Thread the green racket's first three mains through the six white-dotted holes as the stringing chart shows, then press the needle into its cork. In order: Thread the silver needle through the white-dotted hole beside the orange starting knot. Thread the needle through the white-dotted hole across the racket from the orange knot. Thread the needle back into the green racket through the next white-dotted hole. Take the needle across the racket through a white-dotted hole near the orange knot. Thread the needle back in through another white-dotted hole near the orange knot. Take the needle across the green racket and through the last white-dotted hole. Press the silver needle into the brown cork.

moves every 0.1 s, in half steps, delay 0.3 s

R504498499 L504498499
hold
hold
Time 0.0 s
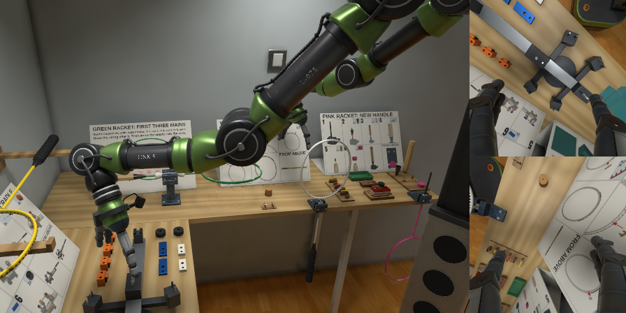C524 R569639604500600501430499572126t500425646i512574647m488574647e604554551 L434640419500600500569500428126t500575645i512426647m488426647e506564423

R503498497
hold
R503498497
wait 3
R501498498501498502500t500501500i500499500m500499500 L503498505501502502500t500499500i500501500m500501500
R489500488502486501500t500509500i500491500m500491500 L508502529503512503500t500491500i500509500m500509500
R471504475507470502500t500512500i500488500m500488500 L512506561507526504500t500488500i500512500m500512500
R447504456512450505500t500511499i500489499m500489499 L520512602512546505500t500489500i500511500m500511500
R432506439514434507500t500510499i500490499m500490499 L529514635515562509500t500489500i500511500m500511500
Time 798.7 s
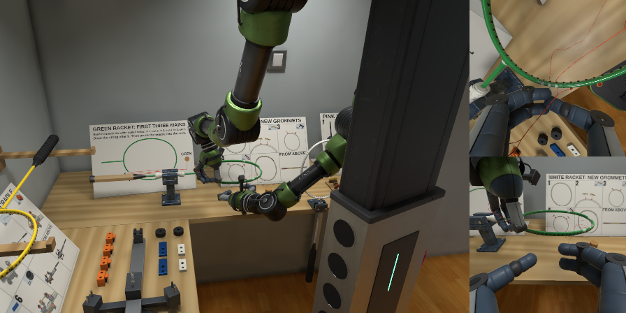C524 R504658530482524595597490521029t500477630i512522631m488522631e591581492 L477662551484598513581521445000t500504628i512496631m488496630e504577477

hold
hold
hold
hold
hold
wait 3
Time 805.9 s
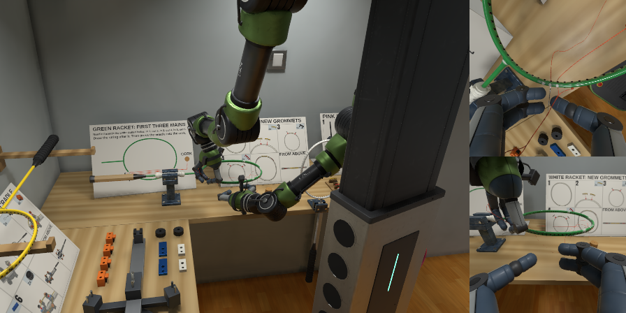C524 R505658530482524595597490521029t500477630i512522631m488522631e591581492 L477662551484598513581521445006t500512629i512489631m488489631e504577477

L503500497504502499500
L503502495505502497500
L503504497507502496500
L503504497507502496500
hold
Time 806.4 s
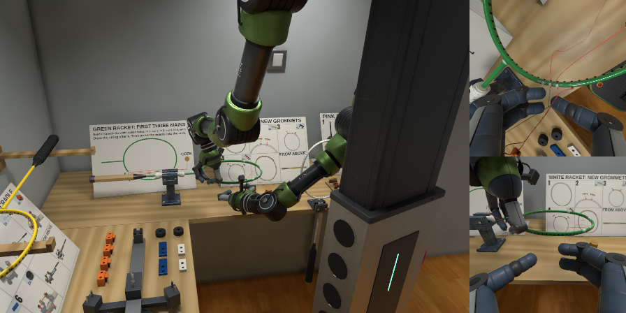C524 R504658530482524595597490521029t500477630i512522631m488522631e591581492 L477662551484598514580521445006t500512630i512489631m488489631e504577476

hold
hold
hold
hold
hold
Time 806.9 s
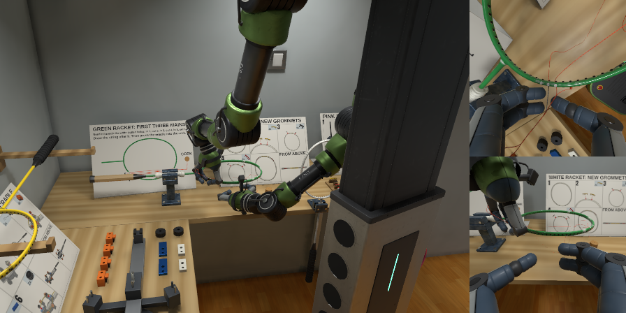C524 R504658530482524595597490521029t500477630i512522631m488522631e591581492 L477663551486597518580522444006t500512630i512489631m488489631e504578475

hold
hold
hold
hold
hold
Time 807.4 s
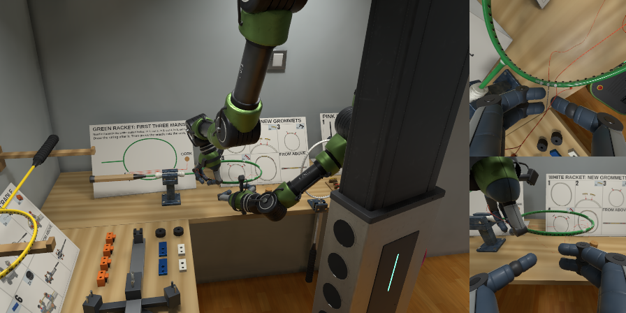C524 R505658530482524595597490521029t500477630i512522631m488522631e591581492 L477663551486597518580522444006t500512630i512489631m488489631e504578475

hold
hold
hold
hold
hold
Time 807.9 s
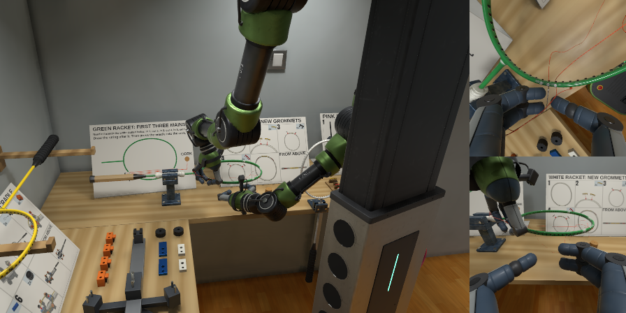C524 R505658530482524595597490521029t500477630i512522631m488522631e591581492 L477663551486597518580522444006t500512630i512489631m488489631e504578475

hold
hold
hold
hold
hold
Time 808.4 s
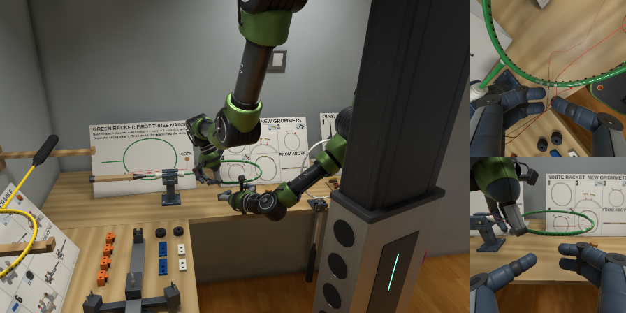C524 R505658530482524595597490521029t500477630i512522631m488522631e591581492 L477663551486597518580522444006t500512630i512489631m488489631e504578475

L502500499
hold
hold
hold
hold
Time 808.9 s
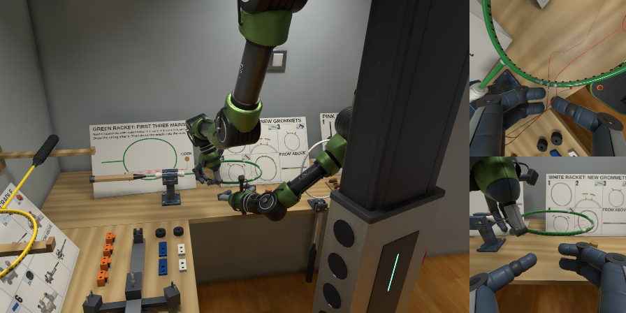C524 R505658530482524595597490521029t500477630i512522631m488522631e591581492 L477663551486597518580522444006t500512630i512489631m488489631e504578475

Lt500497500i500503500m500503500
Lt500495500i500505500m500505500
Lt500495500i500505500m500505500
Lt500495500i500505500m500506500
Lt500498499i500501499m500502499
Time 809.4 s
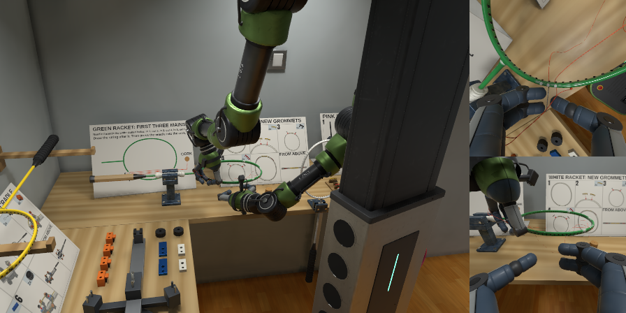C524 R505658530482524595597490521029t500477630i512522631m488522631e591581492 L477663551486597518580522444004t500511630i512490631m488490631e504578475

Lt500497498i500503498m500502498
hold
Lt500496498i500504499m500503499
hold
hold
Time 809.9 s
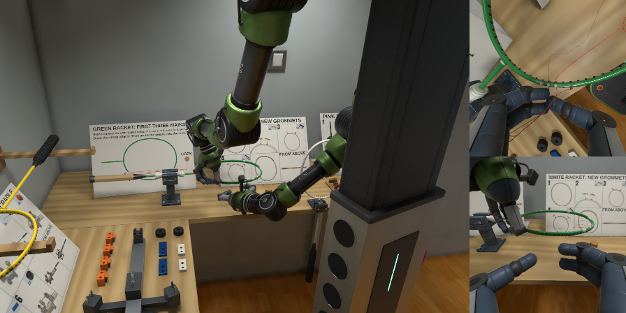C524 R505658530482524595597490521029t500477630i512522631m488522631e591581492 L477663551486597518580522444000t500506629i512494630m488495630e504578475

L501500498t500498499
Lt500497498i500504498m500503498
hold
hold
hold
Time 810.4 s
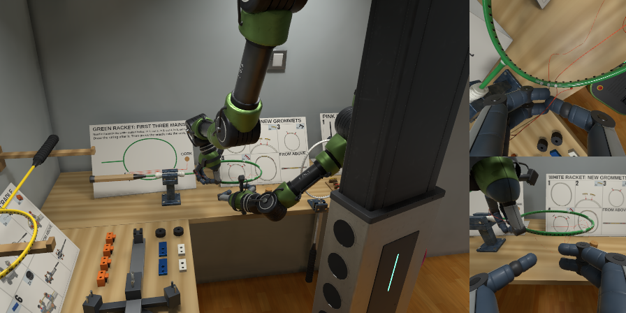C524 R505658530482524595597490521029t500477630i512522631m488522631e591581492 L477663551486597518580522444000t500505628i512495631m488496631e504578475

hold
hold
hold
hold
hold
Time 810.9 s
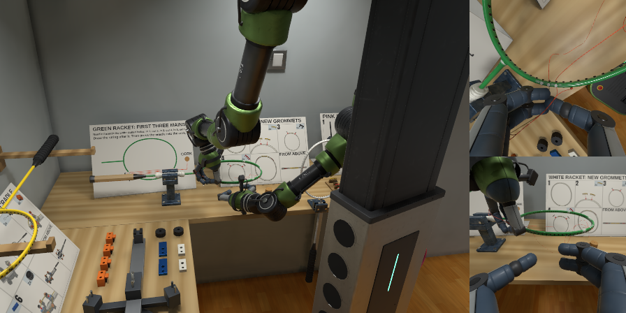C524 R505658530482524595597490521029t500477630i512522631m488522631e591581492 L477663551486597518580522444000t500505628i512495631m488496630e504578475

hold
hold
hold
hold
hold
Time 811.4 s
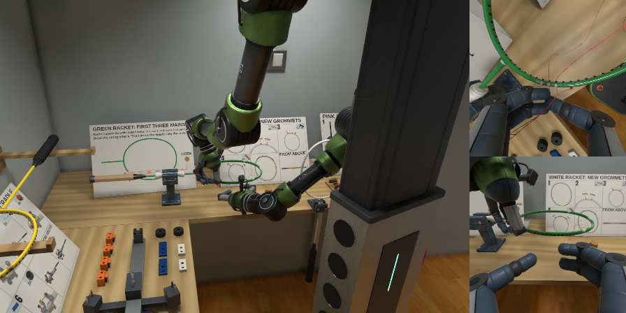C524 R505658530482524595597490521029t500477630i512522631m488522631e591581492 L477663551486597518580521444000t500505628i512495630m488496630e504578475

hold
hold
hold
hold
hold
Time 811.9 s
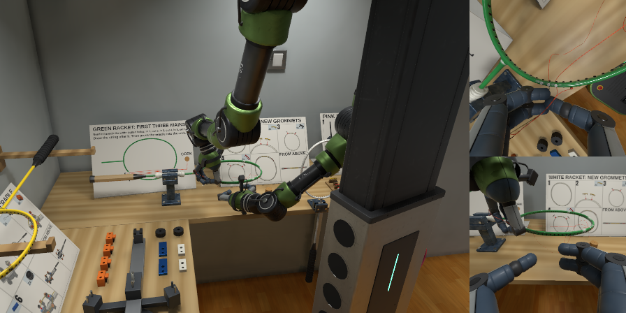C524 R505658530482524595597490521029t500477630i512522631m488522631e591581492 L477663551486597518580521444000t500505628i512495630m488496630e504578475

hold
hold
hold
hold
hold
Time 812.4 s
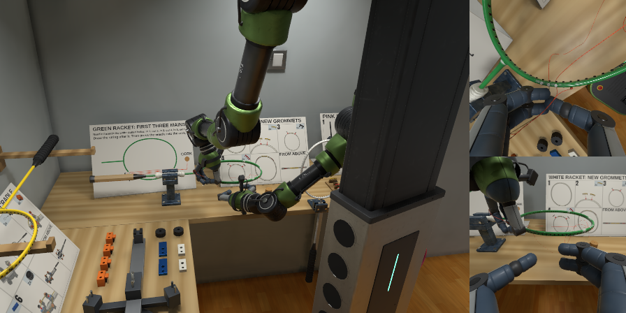C524 R505658530482524595597490521029t500477630i512522631m488522631e591581492 L477663551486597518580521444000t500505628i512495630m488496630e504578475

hold
hold
hold
hold
hold
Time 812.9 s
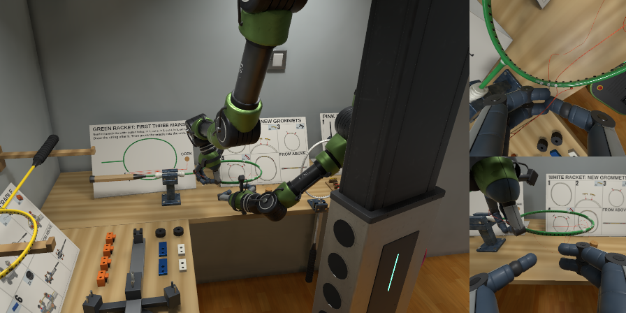C524 R505658530482524595597490521029t500477630i512522631m488522631e591581492 L477663551486597518580521444000t500505628i512495630m488496630e504578475

hold
hold
hold
hold
hold
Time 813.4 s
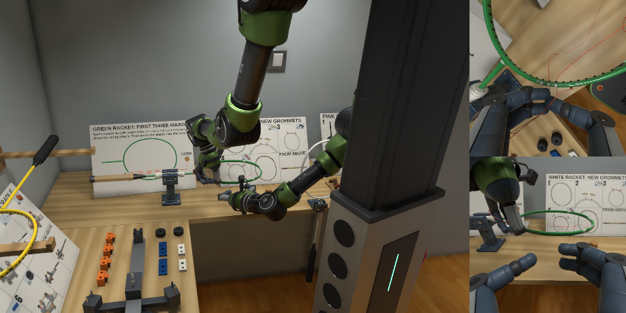C524 R505658530482524595597490521029t500477630i512522631m488522631e591581492 L477663551486597518580521444000t500505628i512495630m488496630e504578475

hold
hold
hold
hold
hold
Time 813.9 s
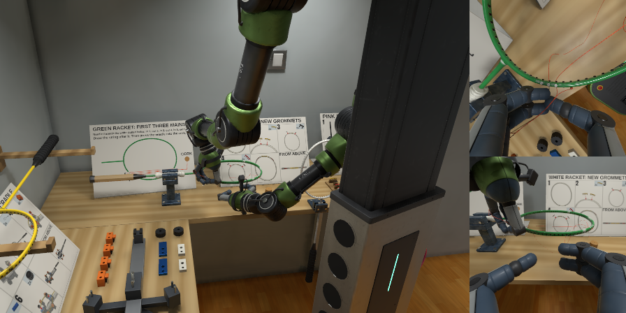C524 R505658530482524595597490521029t500477630i512522631m488522631e591581492 L477663551486597518580521444000t500505628i512495630m488496630e504578475

hold
hold
hold
hold
L502498499498500501500
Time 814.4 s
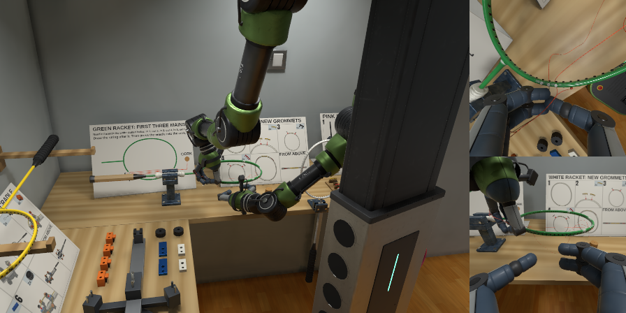C524 R505658530482524595597490521029t500477630i512522631m488522631e591581492 L477663551486597518580521444000t500505628i512495630m488496630e504578475

hold
L502496499497498503500
L501496498495498503500
L502494499495498503500
L502494499495498503500t500498499
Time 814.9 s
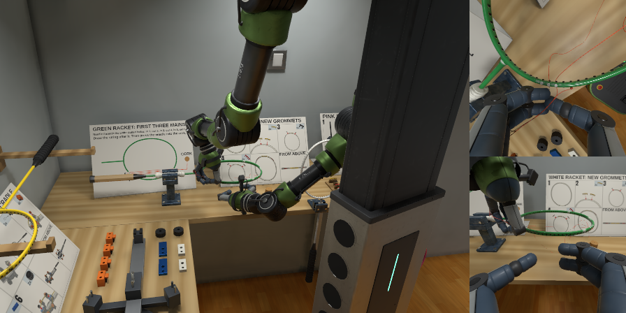C524 R505658530482524595597490521029t500477630i512522631m488522631e591581492 L477663551486598517580521444000t500505628i512495630m488496630e504578475

Li500502499m500502499
hold
hold
hold
hold
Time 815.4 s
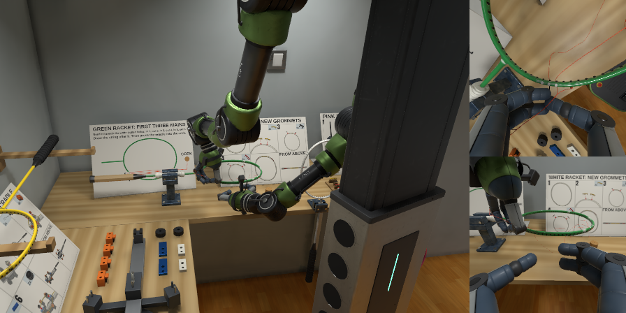C524 R504658530482524595597490521029t500477630i512522631m488522631e591581492 L477662551484598514581521445000t500505628i512496630m488496630e504577476

hold
hold
hold
hold
hold
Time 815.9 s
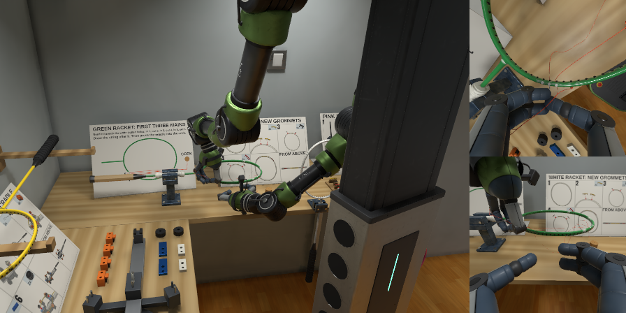C524 R505658530482524595597490521029t500477630i512522631m488522631e591581492 L477662551484598514581521445000t500505628i512496630m488496630e504577476

hold
hold
hold
hold
hold
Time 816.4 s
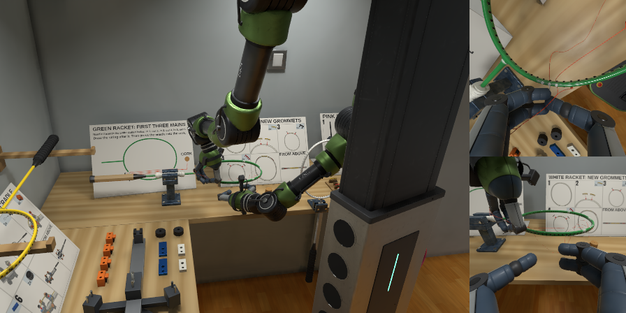C524 R505658530482524595597490521029t500477630i512522631m488522631e591581492 L477662551484598514581521445000t500505628i512496630m488496630e504577476

hold
hold
hold
hold
hold
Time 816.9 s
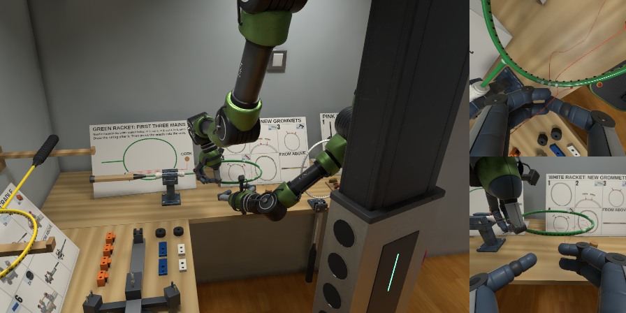C524 R504658530482524595597490521029t500477630i512522631m488522631e591581492 L477662551484598514581521445000t500505628i512496630m488496630e504577476

hold
hold
hold
hold
hold
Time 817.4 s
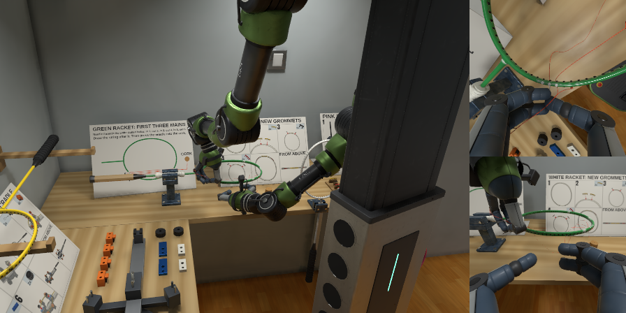C524 R505658530482524595597490521029t500477630i512522631m488522631e591581492 L477662551484598514581521445000t500505628i512496630m488496630e504577476

hold
hold
hold
hold
hold
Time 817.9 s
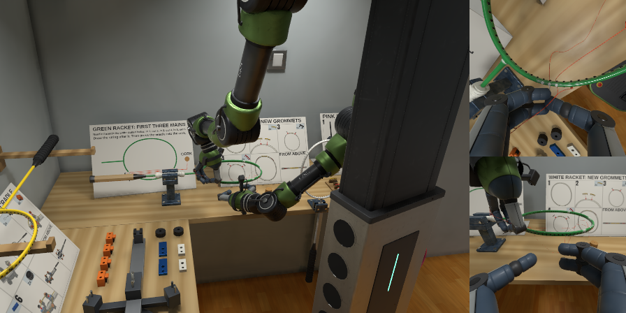C524 R504658530482524595597490521029t500477630i512522631m488522631e591581492 L477662551484598514581521445000t500505628i512496630m488496630e504577476

hold
hold
hold
hold
hold
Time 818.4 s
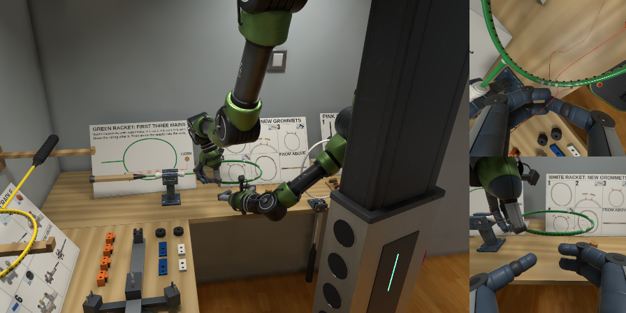C524 R504658530482524595597490521029t500477630i512522631m488522631e591581492 L477662551484598514581521445000t500505628i512496630m488496630e504577476

hold
hold
hold
hold
hold
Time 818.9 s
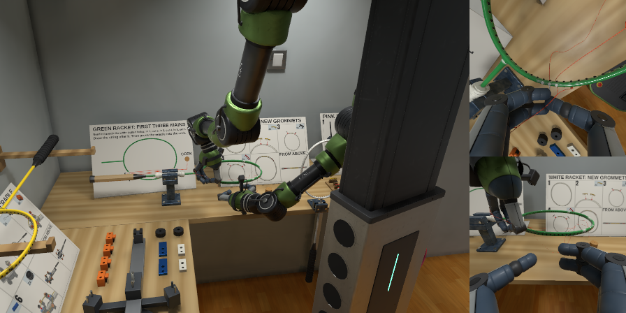C524 R504658530482524595597490521029t500477630i512522631m488522631e591581492 L477662551484598514581521445000t500505628i512496630m488496630e504577476

hold
hold
hold
hold
hold
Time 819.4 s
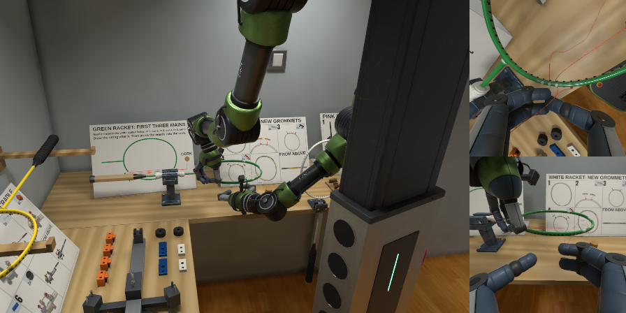C524 R504658530482524595597490521029t500477630i512522631m488522631e591581492 L477662551484598514581521445000t500505628i512496630m488496630e504577476

hold
hold
hold
Lt500495498i500504498m500504498
Lt500494497i500505497m500505497
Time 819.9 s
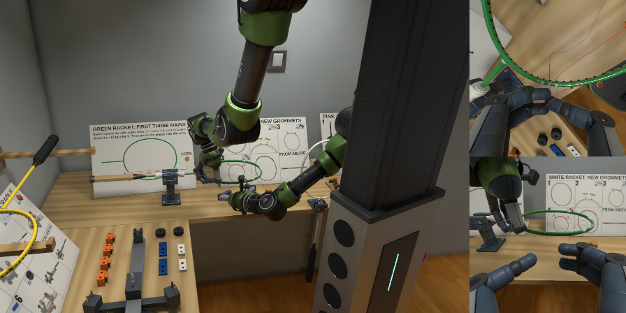C524 R505658530482524595597490521029t500477630i512522631m488522631e591581492 L477662551484598514581521445000t500505628i512496630m488496630e504577476

L502500499
Lt500494496m500506497
Li500506497
hold
hold
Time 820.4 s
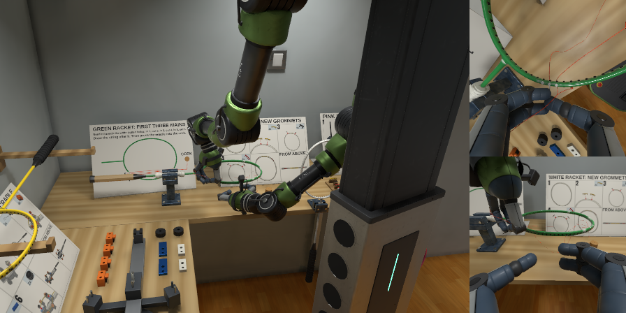C524 R505658530482524595597490521029t500477630i512522631m488522631e591581492 L477662551484598514581521445000t500504628i512496631m488496630e504577476

hold
hold
hold
hold
hold
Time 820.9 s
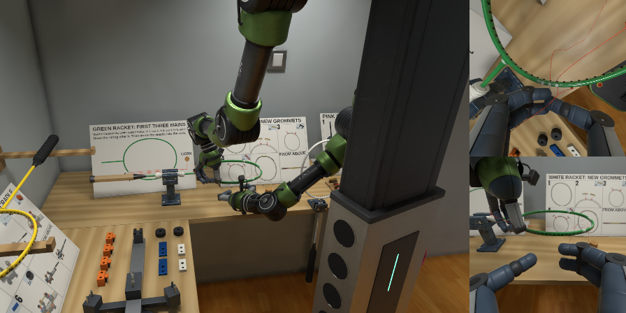C524 R505658530482524595597490521029t500477630i512522631m488522631e591581492 L477662551484598514581521445000t500504628i512496631m488496630e504577476

hold
hold
hold
hold
hold
